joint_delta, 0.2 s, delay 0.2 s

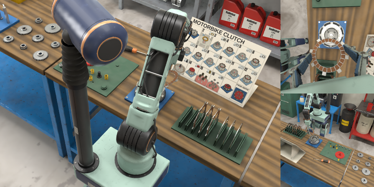R joints -6 24 9 104 6 56 -96, 461 141 1055, -11 12 -99, 95 29 -7, 123. Torso joints 431. Base. Camera -551 -352 2113, 59 36 -72, 56 -83 5

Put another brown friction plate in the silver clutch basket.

R593562574473646508338491 B500500500
